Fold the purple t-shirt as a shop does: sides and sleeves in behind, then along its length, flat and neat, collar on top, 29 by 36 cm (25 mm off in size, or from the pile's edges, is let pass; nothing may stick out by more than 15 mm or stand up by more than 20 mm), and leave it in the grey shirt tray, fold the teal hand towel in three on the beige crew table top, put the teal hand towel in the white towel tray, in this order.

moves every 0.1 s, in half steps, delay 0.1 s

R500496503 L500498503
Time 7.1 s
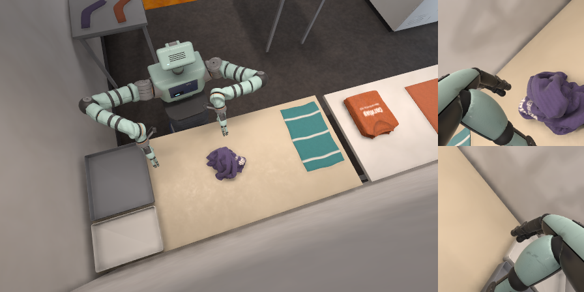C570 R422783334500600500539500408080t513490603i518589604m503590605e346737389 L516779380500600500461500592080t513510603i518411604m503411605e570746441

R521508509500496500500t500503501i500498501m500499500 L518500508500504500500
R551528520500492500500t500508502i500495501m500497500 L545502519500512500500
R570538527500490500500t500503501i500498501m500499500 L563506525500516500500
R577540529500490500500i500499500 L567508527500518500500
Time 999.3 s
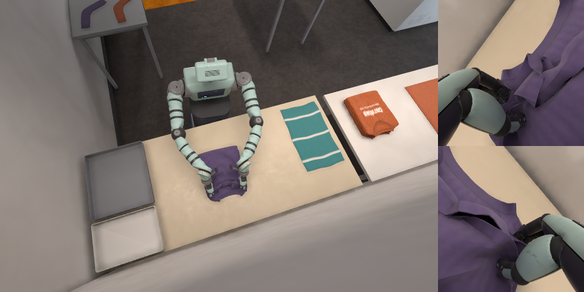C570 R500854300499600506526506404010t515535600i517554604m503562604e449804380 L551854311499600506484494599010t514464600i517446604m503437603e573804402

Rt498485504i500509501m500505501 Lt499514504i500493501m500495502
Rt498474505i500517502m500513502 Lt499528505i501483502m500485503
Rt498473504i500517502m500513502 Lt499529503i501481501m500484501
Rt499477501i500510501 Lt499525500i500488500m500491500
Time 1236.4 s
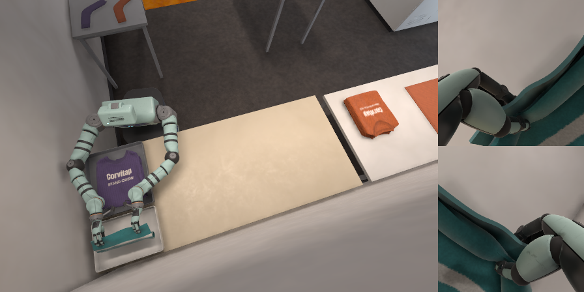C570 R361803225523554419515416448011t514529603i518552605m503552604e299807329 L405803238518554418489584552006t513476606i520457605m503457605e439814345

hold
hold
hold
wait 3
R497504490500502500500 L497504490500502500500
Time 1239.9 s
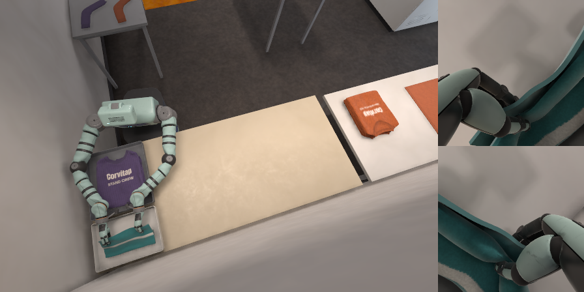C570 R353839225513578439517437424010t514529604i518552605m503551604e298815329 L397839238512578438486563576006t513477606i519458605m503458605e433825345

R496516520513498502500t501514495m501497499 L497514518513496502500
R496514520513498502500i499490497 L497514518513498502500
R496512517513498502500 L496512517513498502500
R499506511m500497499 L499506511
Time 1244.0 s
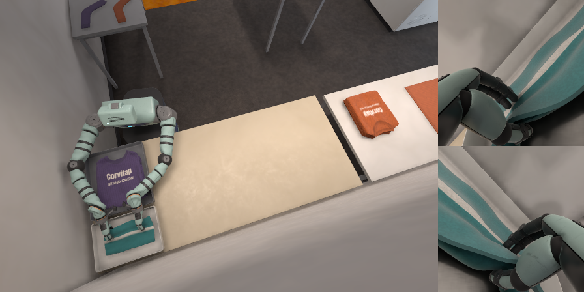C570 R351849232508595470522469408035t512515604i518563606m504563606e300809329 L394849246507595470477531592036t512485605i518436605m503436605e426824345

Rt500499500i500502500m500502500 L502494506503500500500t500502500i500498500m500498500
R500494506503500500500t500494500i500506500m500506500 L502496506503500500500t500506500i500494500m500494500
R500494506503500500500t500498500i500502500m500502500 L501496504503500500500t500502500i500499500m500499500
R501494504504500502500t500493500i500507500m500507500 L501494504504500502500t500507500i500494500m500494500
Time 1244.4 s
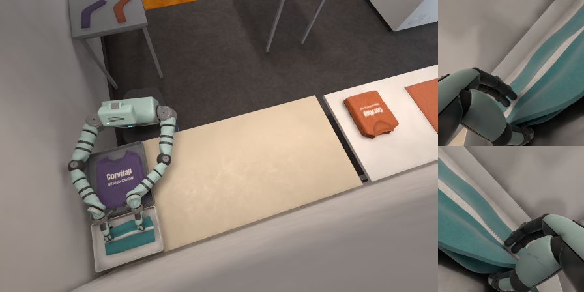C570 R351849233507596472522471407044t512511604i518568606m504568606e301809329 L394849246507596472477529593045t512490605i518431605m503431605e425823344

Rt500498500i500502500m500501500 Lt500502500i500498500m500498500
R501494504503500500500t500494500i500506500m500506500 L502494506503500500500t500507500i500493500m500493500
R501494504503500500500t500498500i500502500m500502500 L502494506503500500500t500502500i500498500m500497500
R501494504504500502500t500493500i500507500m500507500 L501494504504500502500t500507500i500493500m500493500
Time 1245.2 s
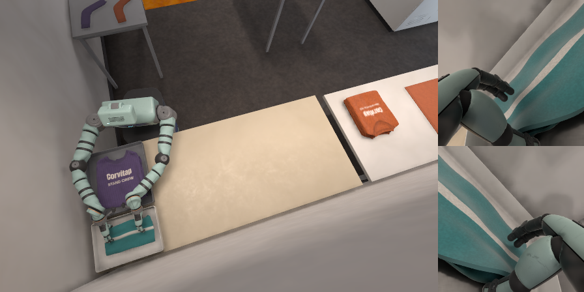C570 R351848232506597477522476406066t513500605i518578606m503579606e303808328 L395848246506597476476525594066t512500605i518421606m503421605e423821344

R501496504t500499500
hold
hold
hold
L501496507
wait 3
Rt500498500i500503500m500502500 L501496507501500502500t500502500i500498500m500498500
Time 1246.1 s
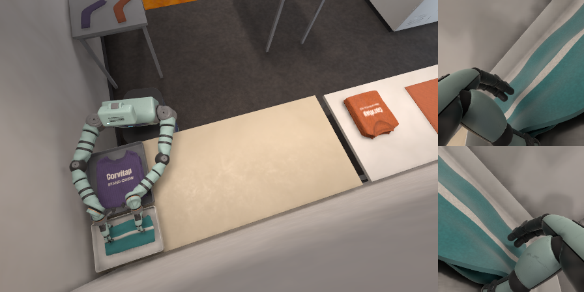C570 R351848232506597477522476406066t513500605i518578606m503579606e303808328 L394848246506597476476525594066t512500605i518421606m503421605e423821344

R501496507501500502500t500497500i500504500m500503500 L501496507503500500500t500504500i500496500m500496500
Rt500496500i500504500m500504500
R500494506503500500500 L502496509t501503500i500497500m500497500
R500494506t500497500i500503500m500504500 L502496509501500502500t501503500i500497500m500497500
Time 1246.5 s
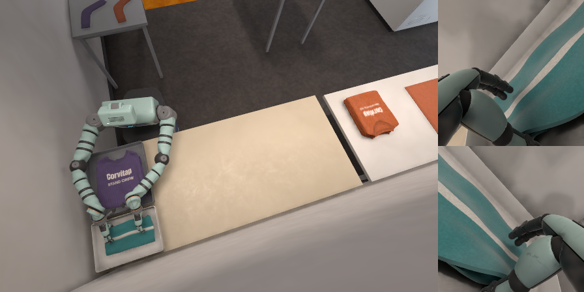C570 R350848233506597478522478405075t513495604i518583606m503583606e304808328 L394848247506597477476523594075t513505605i518416606m503417605e423821344

R501496507t500497500i500503500 Lt500503500i500497500m500496500
R501496507501500502500t500497499i500503499m500504499 L501496507503500500500t500503499i500497499m500496500
R499494508t500498499i500502499m500503499 L501494507t500503499m501496500
Rt500497499i500503499m500504500 L501494507t500504499i500497499m501496500
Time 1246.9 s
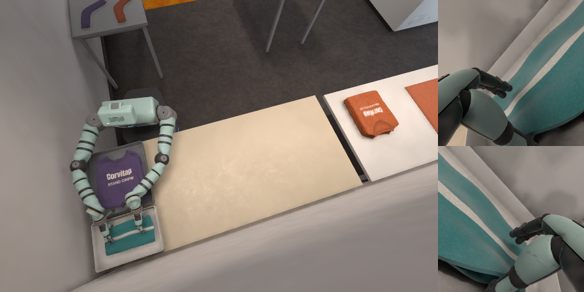C570 R350848233505598479523478405080t513491604i518584606m503587605e304808328 L394848247505598479476522595080t513508604i518415606m503412606e422820344

R501494507503500500500 L502494509501500502500
R500492506 L502492509
R501490507 L501490507
R499488508 L501488507
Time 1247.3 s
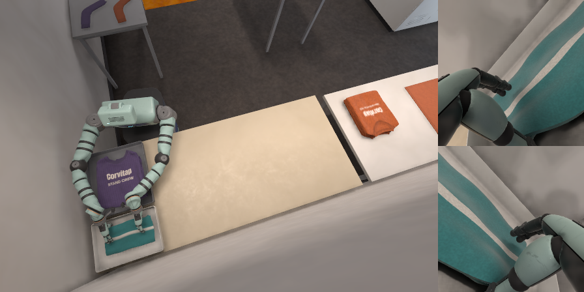C570 R350847234505598480523480405080t513490603i518588605m503589605e304807328 L394847247505598480476521595080t513511603i518411604m504410606e423820344

R499486508 L501486507
R501484507 L499484508
R500484506 L501484510
R498482507497500500500 L502482509
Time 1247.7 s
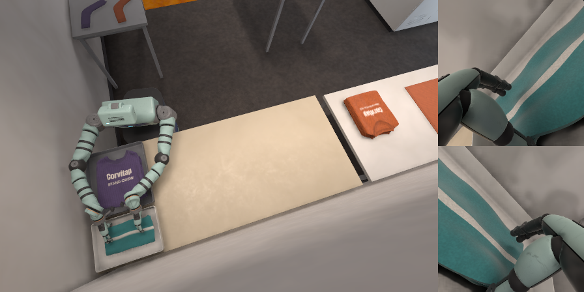C570 R350844234505598480523480405080t513489603i518588605m503589605e303806329 L394844248505598480476521595080t513511603i518411604m504410606e423819344

R499480508 L501482507499500498500
R499478508 L499480508
R499476508 L499478508
R501474507 L502476509
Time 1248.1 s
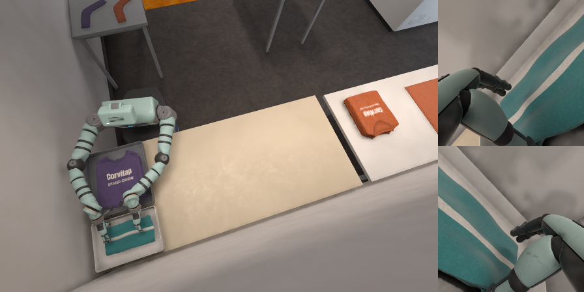C570 R350840235505598479523478405080t513489603i518588605m503589605e301804329 L394840249505598479476521595080t513511603i518411604m504410606e423818344

R501474507 L502474509e499482498
R499474508 L501472507498500501500e499482498
R499472508 L501470507e494486500
R499468508497500500500 L499468508e491484502
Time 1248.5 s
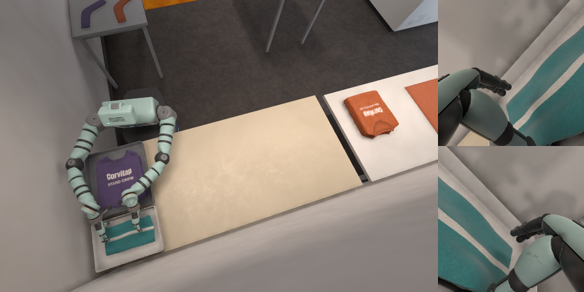C570 R350834236505598479523478405080t513489603i518588605m503589605e301802329 L394834249505598479476522595080t513511603i518411604m504410606e424815344

R499470508 L501470510
R501480507 L502482509
R501492504 L502494506499500498500
hold
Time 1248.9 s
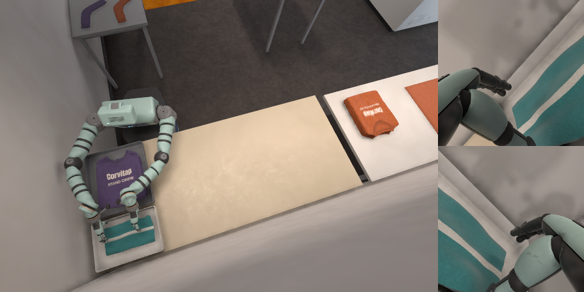C570 R350831236505597478522477405080t513489603i518588605m503589605e301800330 L394831250506597478476523594080t513511603i518411604m504410606e424813344

hold
R498498504t500503501i499498501m500497500 L502498506501500502500t500497501i500502501m500503500
R497500503503500500500t500506501i499497501 L502502506t500495501i500503501m500502500
R497504503i500496501m500495500 L504504505501500502500t500484504i499511503m500506501
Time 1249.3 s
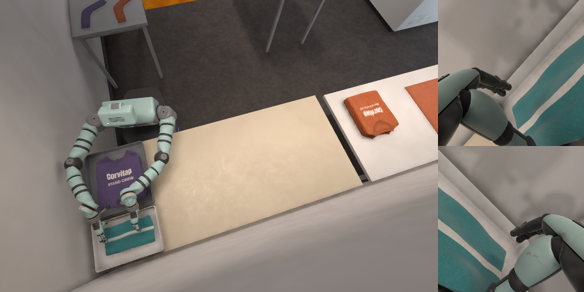C570 R349832236505598479522479405080t512492604i518587605m503587605e301801330 L394832250505598479476522595080t513508604i518413605m504412605e424813344

R498506504501500502500t500506502i500497501m500499500 L505506506503500500500t500497501i500504501m500503500
R497504503501500502500t500517502i500490502m500495500 L505506506t500497500i500502500m500504500
R497504503t500505500i500497500 L504504505503500500500i500501499m500503500
R498506504503500500500t500500499i500499499m500495500 L504506505i500503499m500504500
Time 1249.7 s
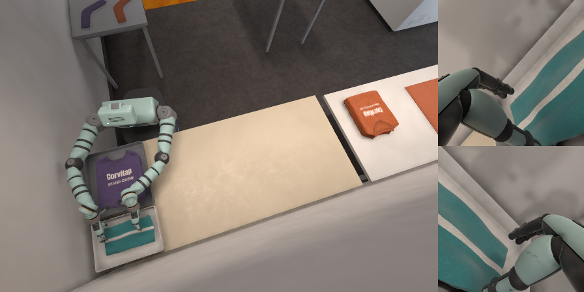C570 R348834235505598481523480405064t513504606i518579607m503582605e301801329 L394834250505598481476520595069t513501605i518422607m504417606e424814344

R498506504t500496499i500499499m500495500 L504506507t500499499i500503498m500504499
R498506504t500501499m500495500 L505506506501500502500t500498499m500504499
R497504503501500502500i500495500m500495500 L504506505t500495500i500504499m500505500
R497506503t500503500i500497500m500495500 L502506506503500500500m500505500
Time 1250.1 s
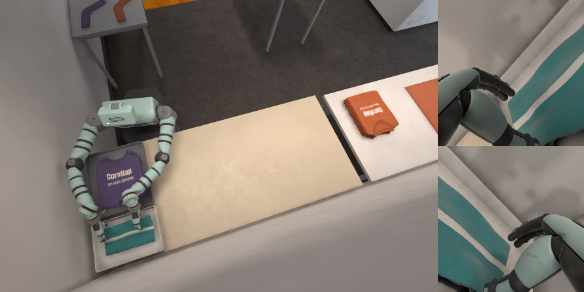C570 R348836235504598482523482404061t513503605i518577606m503577605e302802329 L395836250504598482476519595063t513499604i518425605m504422605e424815344

R500506503503502500500t500505500i500495500m500495500 L504506505t500495500i500505500m500505500
R500506503t500505500i500497500m500495500 L504506505503500500500i500504500m500505500
R501506504501500502500i500495500m500495500 L502506506t500494500i500504500m500505500
R500508506t500504500i500492500m500495500 L502506506501500502500t500496500i500505500m500505500
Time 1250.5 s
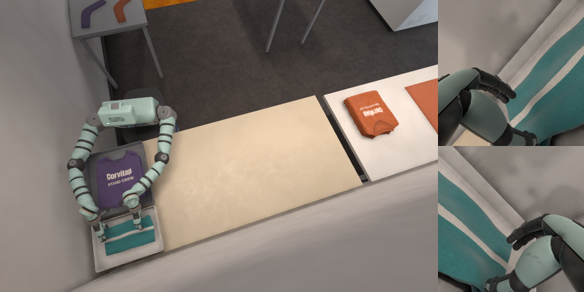C570 R347839235504599484522484404050t513508604i518571606m503570605e303804329 L395838250504599484476516596050t513493605i517431606m504429605e424815344

R500508506503500500500t500504500i500495500m500495500 L502508506501500502500t500496500m500505500
R500508506t500504500i500497500m500495500 L502508506t500496500i500505500m499505500
R501508504t500504500i500494500m500495500 L502510506503500500500t500496500i500505500m499505500
R501508504501500502500t500504500m500495500 L501510504t500496500m500505500
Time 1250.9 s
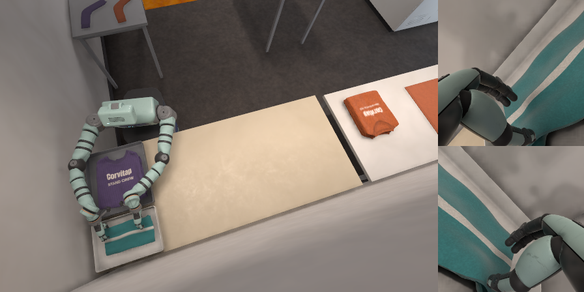C570 R347841235504599485522485404040t513512605i517566606m503564605e304805329 L395841250504599486476515596040t513489605i517437606m503434605e423816344

R500510506t500504500i500494500m500495500 L501510504t500496500i500505500m500505500
R500510506502500499500t500504500i500495500m500496500 L502512506501500502500t500496500m500505500
R501510504503500500500t500504500i500495500m500495500 L502512506t500495500i500505500m500505500
R502510506t500504500 L501510507t500495500m500505500
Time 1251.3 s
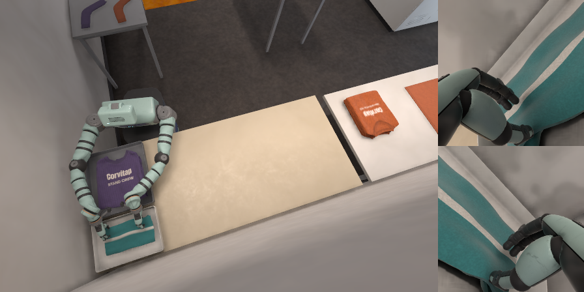C570 R347844235503599487522487403028t513517605i517558606m504558605e305806328 L395845250503599487476514596029t513483605i517443606m503441605e423818344

R502510506t500505500i500495500m500495500 L501510507503500500500t500495500i500504500m500505500
R500510506t500505500 L502508506t500495500m500504500
R500508506503500500500t500505500 L501508504t500495500
R500508506t500504499i500495498m500498499 L501508504t500493498i500505498m500502499
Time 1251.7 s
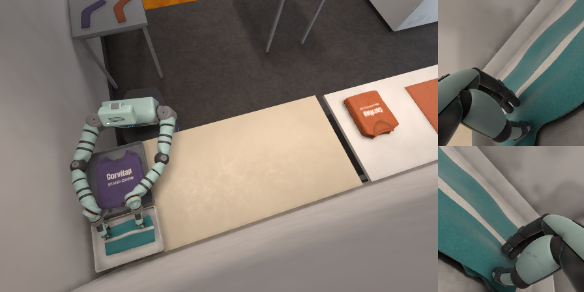C570 R347847235503599488522488403019t513522605i517554606m504554605e305808328 L395847250503599488476512596020t513478605i517446606m503446605e422818344

R501508504t501510498i500491498m500496499 L502508506t501485496i500511497m500505498
R501506504t500502500i500501500m500501500 L501508507t500499500i500501500m500501500
R501504507m500501501 L501506507t500497500i500501500m500501500
R501506507t499497501 L502506506t500493498i500504499m500503500
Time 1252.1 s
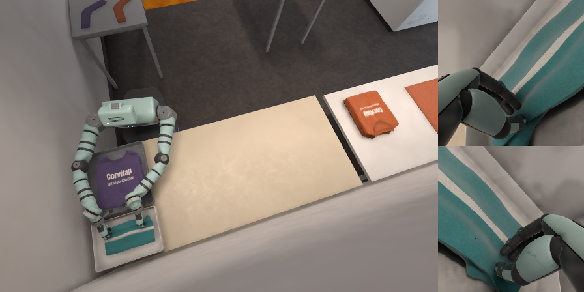C570 R347849235503599489522488403014t513526604i517553605m504554605e305809328 L395849250503599488476513596009t513471603i517450604m503448604e423820344

R500506506 L502506506t500494498i500504499m500503499
R501504504t500498501 L502506506t500498500i500502500m500502500
Lt499500500i500501500
Lt499501500i500500501
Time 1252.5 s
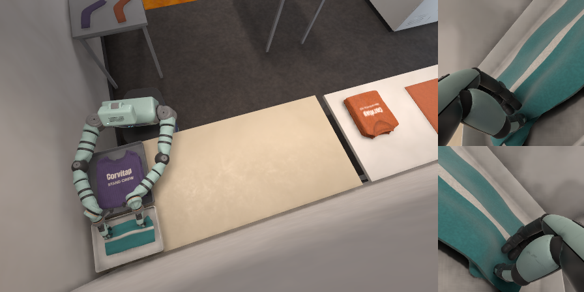C570 R347850235503599489522488403015t512525605i517554605m504554605e305810328 L395850250503599488476513596007t513471603i518452605m503449605e423820344

Rt500498500m500501499 Lt499501500
Lt500502501i500499500
Rt500496500i500501500m500502500 Lm500500501
R500498506497500500500m500502500e504498499 Lt500502501i500498500m500499500
R500494506t501496500i500502500m500503500 L501498504t499504501i500496501m500497501
R500490506497500500500t501496500i500502500 L501494507497500500500t499506501i500493501m500495501
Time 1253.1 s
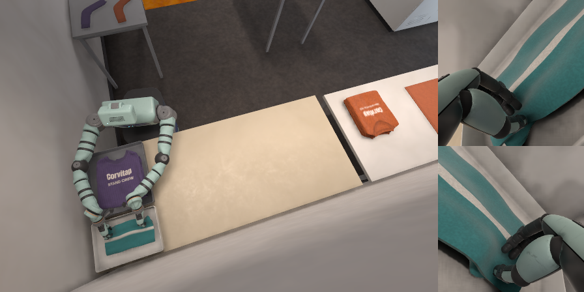C570 R347850235503599488522487403019t512523605i517554605m504555605e305809328 L395850250503599488476513596009t513471604i518451605m503449605e423820344

R501488504t501496500i500503500m500502501 L502490506t500505501i500495501
R501482504497500500500t500497500i500502500 L502484506497500500500t500506500i500494500m500494500
R501478507i500502500m500501500 L501478507497500500500t500504500i500498500m500497500
R499476508496500498500t500501500 L501476507497500500500t500504500i500497500m500497500
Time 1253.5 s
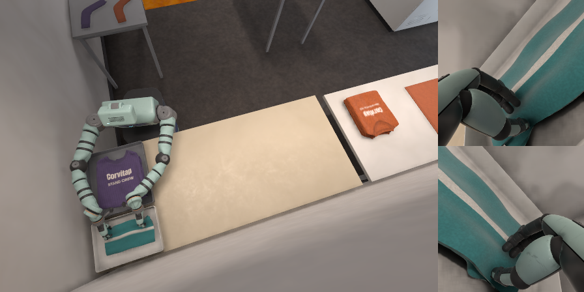C570 R347848235503599486522486404025t513519604i518557605m504558606e303807329 L395848250503599486476514596021t513478604i518444605m503443605e424820344

R499474508t500501500i500502500m500502500 L499474508496500498500t500502500
R499472508497500500500 L499472508i500498500
R499470508t500499500i500502500m500502500 L502470509497500500500t500501500i500498500m500498500
R499466508497500500500 L502466509t500502500
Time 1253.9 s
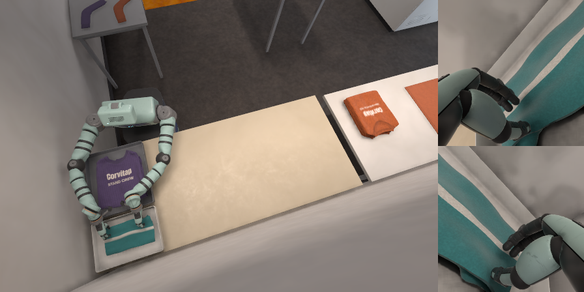C570 R347842236504599484522483404027t513520604i518559605m503559605e301805329 L395842251504599483476517596026t512480604i518441606m503441606e425819344

R501464507t499498500i500502500m500502500 L501466507497500500500i500498500m500498500
R501462507497500500500 L499464508t500502500
R499464508m500501500 L499464508497500500500
R500476506t500499500 L501476507
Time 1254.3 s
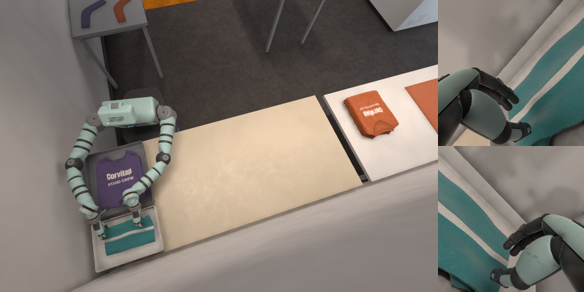C570 R347835236504598482522481404030t513518604i518561605m503561605e300801330 L395835251504598481476519595030t512482604i518440606m503439606e425816344

hold
R501498504
hold
L504498505t500499500i500501500m500501500
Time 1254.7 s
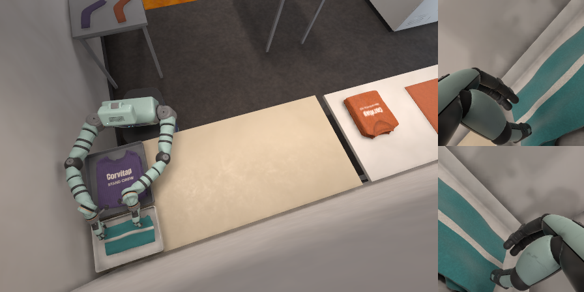C570 R347834236504598482522481404031t513518604i518561605m503561605e300801330 L395834251504598481476519595030t512482604i518439606m503439606e425816344

L511506507503500500500
L519516507504502502500t500497500i500503500m500503500
L522520507504502502500t501493499i500505499m500503499
L522518507504502502500t500498500i500503500m500503500
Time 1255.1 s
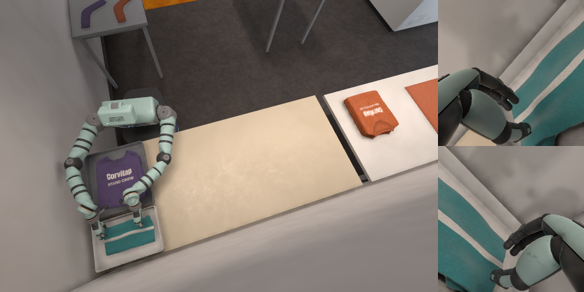C570 R347834236504598482522481404031t513518604i518561605m503561605e300801330 L397837252504599483477517596026t512480604i518441606m503441606e428818344

L519518507504502502500t500496499i500503499m500502499
L515516505504502499500t501488497i500508498m500505499
L512516505506502500500t500498500i500502500m500503500
L507514505504502502500t501493498i500505499m500503499e503500500
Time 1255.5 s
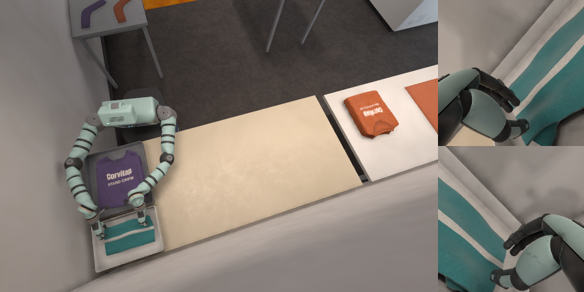C570 R347834236504598482522481404031t513518604i518561605m503561605e300801330 L401841252503599487478514597012t513472603i518448604m503445605e431820344

L504514505t499505502i500497501m500500501
L501514504t500496499i500503499m500502499
L501514504t501487495i500509497m500505498
L501514504t500503501i500498501m500499500
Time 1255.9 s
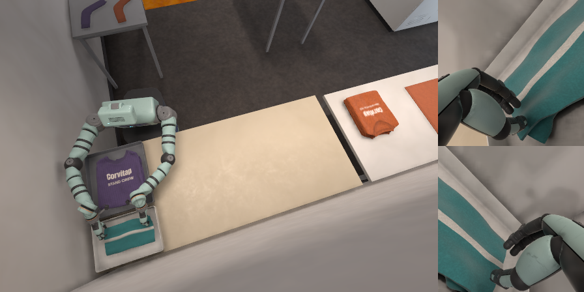C570 R347834236504598482522481404031t513518604i518561605m503561605e300801330 L402846252503599488478512597005t513468602i518452603m503449604e432822344

L501514504
L501514504
L501512504m500499501
L501508504t500503501
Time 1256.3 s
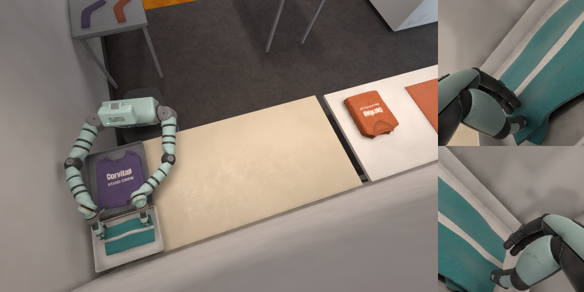C570 R347834236504598482522481404031t513518604i518561605m503561605e300801330 L402849252503599488478512597015t512474604i518447605m503446605e432824345

L500506506
L500504506t501502500
hold
hold
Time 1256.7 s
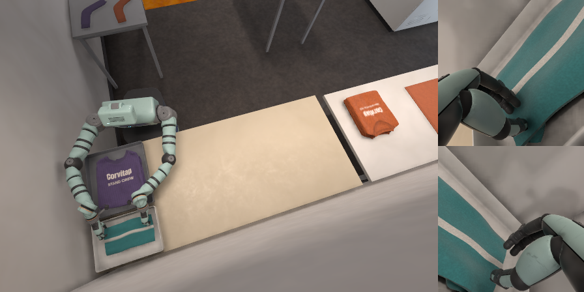C570 R347834236504598482522481404031t513518604i518561605m503561605e300801330 L402851253503599488479512597017t512476604i518446605m503446605e432824345

hold
Lt502502501i500499500m500499500
Lt502503501
L500494503497500500500t502504501i500498500m500498500
L498490504
L500488506497500500500t502504500i500497500m500498500
L500484506t502504500i500498500
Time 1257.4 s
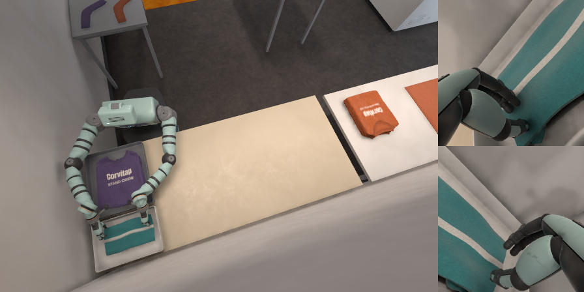C570 R347834236504598482522481404031t513518604i518561605m503561605e300801330 L401850252503599487479513597021t513478605i518445605m503444605e433824345

L497480505497500500500t501504500i500498500m500498500
L497476505497498500500
L497474505497498500500i500498500m500498500
L497472505497500500500t499500500
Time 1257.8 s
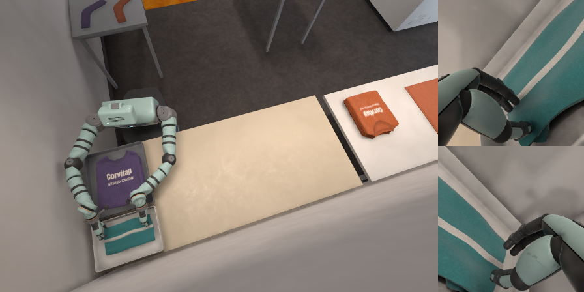C570 R347834236504598482522481404031t513518604i518561605m503561605e300801330 L401846253503599485478515596027t514482605i518442605m503442605e433823345

L497470505497500500500i500498500m500498500
L495466507497500500500
L494464505497500500500t499501500i500498500m500498500
L494464505
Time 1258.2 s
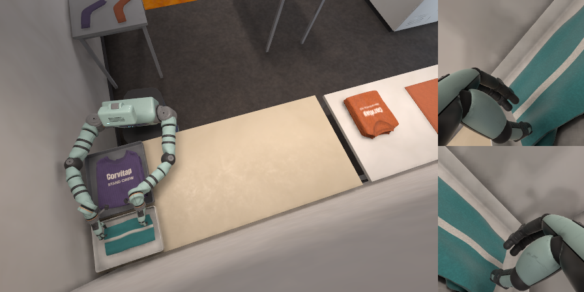C570 R347834236504598482522481404031t513518604i518561605m503561605e300801330 L399838253503598483478518596029t513482605i518440605m503440605e432820344

L495464507499498498500
L498476507
L500490506497500500500
hold
